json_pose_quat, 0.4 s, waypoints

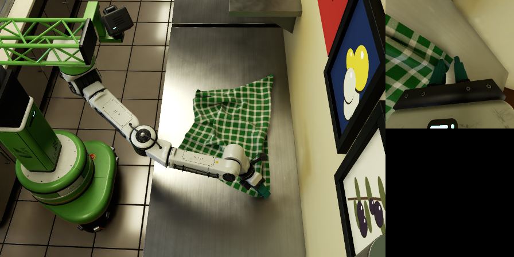R 1052 -352 927, 57 -28 -78, 51 -62 60, 24. Camera 870 -967 2339, -7 54 -84, 100 6 -5
{"arm": {"position": [1.052, -0.352, 0.927], "rotation": [0.250, 0.872, 0.358, 0.223], "gripper": 0.024}}

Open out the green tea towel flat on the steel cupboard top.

{"arm": {"position": [1.048, -0.348, 0.944], "rotation": [0.252, 0.871, 0.357, 0.223]}}
